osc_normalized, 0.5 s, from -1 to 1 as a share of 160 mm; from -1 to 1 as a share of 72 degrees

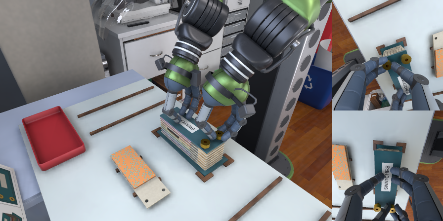R 461 116 93, 0 0 -100, -98 -18 0, 12, tips 0 -15 144, 12 14 145, -12 14 145. L 439 220 97, 0 -1 -100, 91 -42 0, 6, tips 0 14 145, 12 -9 145, -12 -9 146. Base. Camera 748 465 446, -46 -66 -60, -81 59 -3

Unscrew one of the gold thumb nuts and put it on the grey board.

[0.000, 0.000, 0.000, 0.000, 0.000, 0.000, 0.72, 0.000, 0.000, 0.000, 0.000, 0.000, 0.000, 0.000, 0.000, 0.000, 0.000, 0.000, 0.000, 0.000, 0.000, 0.000, 0.79, 0.000, 0.074, 0.022, 0.000, -0.059, 0.015, 0.000, -0.060, 0.015, 0.000, 0.000, 0.000]
